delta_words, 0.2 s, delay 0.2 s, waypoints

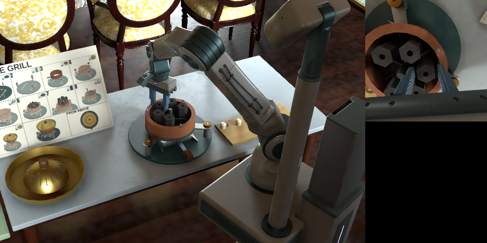R -46 1136 1477, 0 100 0, -83 0 56, 42. Base. Camera 1259, 2 63 77, 100 -3 0

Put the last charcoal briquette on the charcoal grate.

R right 8 up 38 away 17 tipaway 0 B500500500
